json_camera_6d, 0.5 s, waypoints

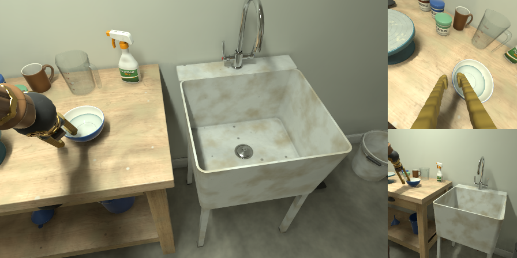R -428 22 894, -24 17 96, 64 -72 29, 32. Camera 1626, 0 -65 -76
{"arm": {"position": [-0.428, 0.022, 0.894], "rotation": [-0.733, -0.676, -0.066, 0.635, -0.717, 0.287], "gripper": 0.032}}

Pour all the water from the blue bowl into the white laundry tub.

{"arm": {"position": [-0.428, 0.021, 0.894], "rotation": [-0.733, -0.677, -0.067, 0.636, -0.717, 0.286], "gripper": 0.000}}
